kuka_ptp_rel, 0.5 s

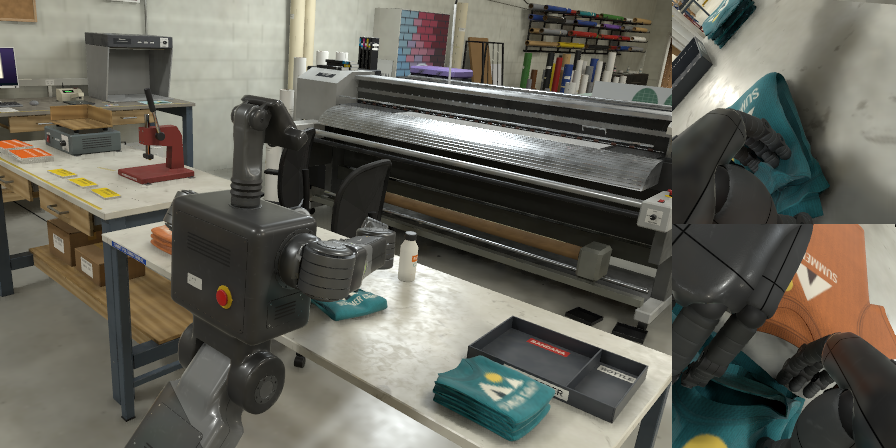R joints 82 -17 -97 24 109 -53 -43, 569 167 18, 0 -10 -99, 23 97 -10, 52, tips 15 13 125, 21 79 126, 4 81 125, -12 81 122, -28 82 109. L joints 60 50 -65 85 111 -75 -80, 451 207 20, 1 -10 -99, 23 97 -10, 51, tips 15 -14 125, 21 -80 125, 4 -80 125, -12 -81 121, -28 -82 109. Torso joints 281. Base. Camera -757 -922 778, 72 63 -31, 67 -74 6

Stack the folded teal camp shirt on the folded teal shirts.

R: PTP_REL {A1 0.66, A2 3.45, A3 -0.61, A4 6.07, A5 -1.03, A6 1.02, A7 2.97}
R: GRIP(33.5)
R: SET_thumb({thumb_x -0.2, thumb_y 6.0, thumb_z 0.3})
R: SET_index({index_x -0.1, index_y -8.3, index_z -0.1})
R: SET_middle({middle_x 0.0, middle_y -8.2, middle_z 0.0})
R: SET_ring({ring_x 0.0, ring_y -8.6, ring_z 0.0})
R: SET_little({little_x 0.5, little_y -9.5, little_z 0.0})
L: PTP_REL {A1 -0.11, A2 -0.53, A3 -0.14, A4 1.09, A5 -0.64, A6 0.77, A7 1.40}
L: GRIP(33.8)
L: SET_thumb({thumb_x 0.0, thumb_y -5.8, thumb_z 0.1})
L: SET_index({index_x 0.1, index_y 7.5, index_z -0.1})
L: SET_middle({middle_x -0.3, middle_y 6.3, middle_z -0.6})
L: SET_ring({ring_x 0.0, ring_y 8.2, ring_z 0.1})
L: SET_little({little_x -0.1, little_y 10.1, little_z 0.0})
